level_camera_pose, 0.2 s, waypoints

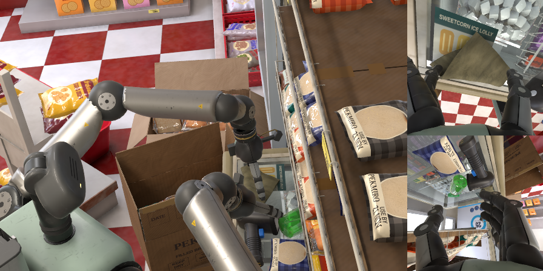R -20 1101 1127, 23 79 57, -93 0 37, 72, tips 0 -72 145, 23 17 147, 0 18 147, -23 17 147. L 5 1252 1398, 10 99 -1, 17 -3 -98, 124, tips 0 72 146, 23 -105 127, 0 -70 147, -23 -103 129. Camera 2109, -7 61 79, 99 11 0
R495775532523579557407500537072t500500500i500500500m500500500r500500500 L501813600510599499517497402124t500500500i500500500m500500500r500500500

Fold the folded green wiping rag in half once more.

L501812600510600500518498402126t500503499i500499499m500501500
